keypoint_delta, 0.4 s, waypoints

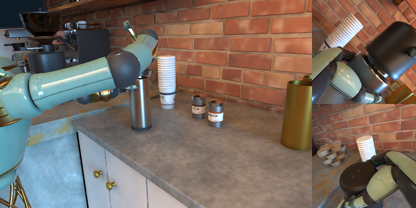R -68 102 855, -62 52 59, 70 2 72, 67, tips 12 0 104, 18 79 105, 4 80 105. L -63 181 851, 93 -9 -35, -35 0 -94, 65, tips 13 -2 104, 18 -80 106, 3 -79 105. Camera 1333, -1 29 96, 100 4 0

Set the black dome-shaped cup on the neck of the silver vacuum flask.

R470503478555500577564501511t501523500i498485501m499491500 L500501500505499514494499487t500465494i499520501m500513499
